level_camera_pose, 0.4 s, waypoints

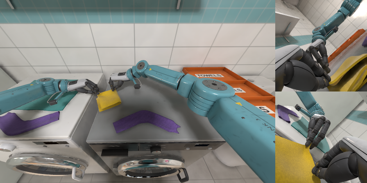R -143 344 429, -40 91 6, -90 -41 15, 0, tips 13 49 122, 21 48 125, 4 50 125. L -232 342 398, 65 74 18, -72 67 -19, 0, tips 15 -45 124, 22 -48 125, 6 -45 124. Base. Head 0 40. Camera 396, 0 65 76, 100 0 0
R464586357460591506410459515000t500500500i500500500m500500500 L442586349565574518428567481000t500500500i500500500m500500500 B500500500 E500500

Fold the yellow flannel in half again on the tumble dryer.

Rt506520490i499486493m501492495 L440589349565574518428567481000t505469483i497522489m499508496 E501500
